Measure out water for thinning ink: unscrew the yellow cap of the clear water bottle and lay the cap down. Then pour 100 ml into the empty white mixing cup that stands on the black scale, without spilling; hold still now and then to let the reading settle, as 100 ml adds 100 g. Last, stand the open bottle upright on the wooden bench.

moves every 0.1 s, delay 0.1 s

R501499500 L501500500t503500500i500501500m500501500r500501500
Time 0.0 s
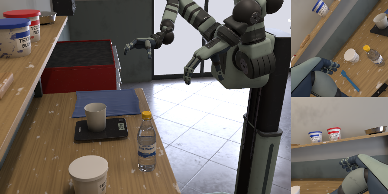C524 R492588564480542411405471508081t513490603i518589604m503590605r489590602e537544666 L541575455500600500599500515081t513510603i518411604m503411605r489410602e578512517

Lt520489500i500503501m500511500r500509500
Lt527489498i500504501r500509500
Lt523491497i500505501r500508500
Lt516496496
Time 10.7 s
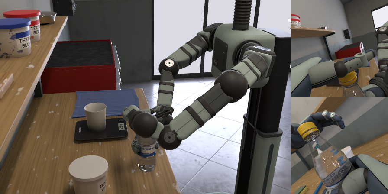C524 R502645476515507401401496485043t514508605i515565604m503564605r490567602e526611586 L496624482520572566568538437054t589488569i518421606m503421605r490421602e560580455

L509513509
L505508507e500499499
L502504504e502502499
hold
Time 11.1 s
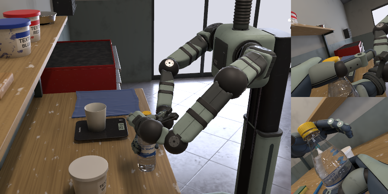C524 R502645476515507401401496485043t514508605i515565604m503564605r490567602e526611586 L499630485519572566568539438054t589488569i518421606m503421605r490421602e560578455

hold
Rt497549485
L501499502t498497501
Lt494485505
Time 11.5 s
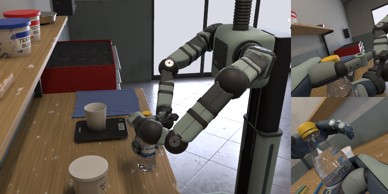C524 R502645476515507401401496485043t514508605i515565604m503564605r490567602e526611586 L499630485519572566568539438054t589487569i518421606m503421605r490421602e561578455

Lt490474508
Lt480461505
Lt468458497
Lt459462487
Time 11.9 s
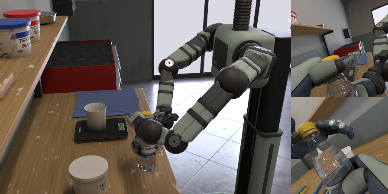C524 R502645476515506401401496485043t513509605i515565604m503564605r490567602e526611586 L499630485519572566568539438022t575455576i518421606m503421605r490421602e560578455

Rt496549484r500490499 L501499502t456474479
Lt458487472
Lt460493471
Lt464494474i500501499
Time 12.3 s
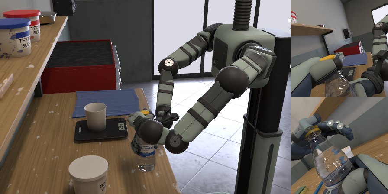C524 R501645476515506401401496485043t513509605i515565604m503564605r489566602e525611586 L499630485519572566568539438000t547432564i518421606m503421605r490421602e561578455

Lt468492477
L499501501500500500500t470488482
Lt470488484
Rt495548484 Lt469488486i500498500
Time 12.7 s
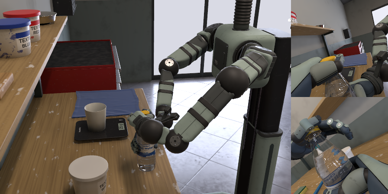C524 R501645477515506401401496485043t513509605i514565604m503564605r489566602e525611586 L500630486520572567568539438000t543433563i518422605m503421605r490421602e561578455

Lt466489486i500498501
Le504500497
Le509498494
L500499502e512497493
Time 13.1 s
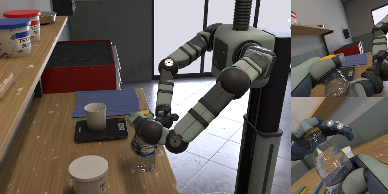C524 R501645477515506401401497485043t513509604i514565604m503564605r489566602e525611586 L499630485520572567568539438000t546432567i518420606m503421605r490421602e561578454

Le511498494
Le510499495
R502504501 Le509500495
Le509502494
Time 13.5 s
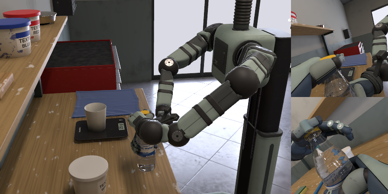C524 R501645477515506401401497485043t512509604i514565604m503564605r489566602e525611586 L500630485520572567568539438000t546433568i518420606m503421605r490421602e566577451

hold
Le506503498
L499499502e506503497
L500499502499501501500e505505497
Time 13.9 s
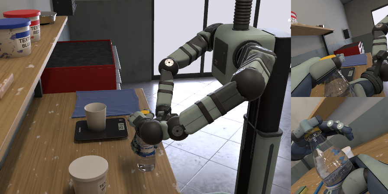C524 R501645477515506401401497485043t512509604i514565604m503564605r489566602e525611586 L499630485520572567569539439000t546433568i518420606m503421605r490421602e570577450

L499499501e503506498
Le501506498
L498499501499495500500
L498499502499488500500
